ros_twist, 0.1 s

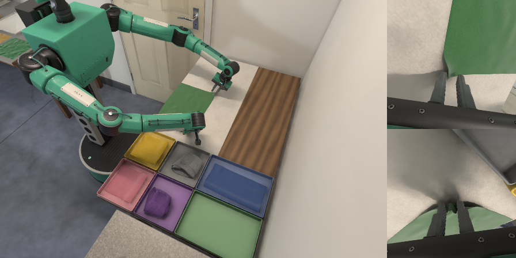R 672 -4 27, -37 29 -88, -63 -78 1, 20. L 683 344 32, -39 -1 -92, -92 -1 39, 18. Base. Camera 1025 -677 1013, -27 55 -79, 90 43 0

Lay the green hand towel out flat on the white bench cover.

right_twist: {linear: {x: 0.011, y: -0.007, z: -0.005}, angular: {x: 0.00, y: 0.00, z: 0.00}}
right_gripper: {position: 0.026}
left_twist: {linear: {x: -0.002, y: 0.000, z: 0.004}, angular: {x: 0.00, y: -0.09, z: 0.00}}
left_gripper: {position: 0.020}
cmd_vel: {linear: {x: 0.000, y: 0.000}, angular: {z: 0.00}}
